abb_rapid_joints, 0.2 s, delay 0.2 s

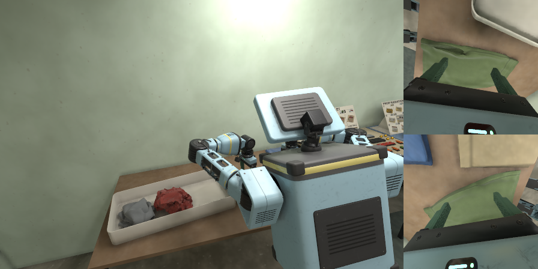R joints 109 43 -87 108 91 -90 -38, 467 -183 186, -1 4 -100, -98 -22 0, 100. L joints 124 32 -103 112 98 -78 1, 435 107 199, 1 -4 -100, 97 24 0, 100. Torso joints 455. Base. Camera -498 501 906, 91 -13 -40, -18 -98 -9
T_ROB_R: MoveAbsJ [108.7,42.8,-87.3,107.6,90.7,-90.0,-37.8], vmax, fine, tool0;
T_ROB_R: g_MoveTo 100.0;
T_ROB_L: MoveAbsJ [124.1,32.2,-103.3,111.7,98.5,-78.1,1.4], vmax, fine, tool0;
T_ROB_L: g_MoveTo 100.0;
Set_torso [454.9];
Set_base [0.0,0.0,0.0];

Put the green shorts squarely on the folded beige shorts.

T_ROB_R: MoveAbsJ [102.0,41.3,-88.7,107.2,85.8,-82.8,-35.0], vmax, fine, tool0;
T_ROB_R: g_MoveTo 90.0;
T_ROB_L: MoveAbsJ [117.1,26.6,-106.8,110.6,89.7,-68.8,4.5], vmax, fine, tool0;
T_ROB_L: g_MoveTo 90.0;
Set_torso [453.0];
Set_base [0.1,0.0,0.0];
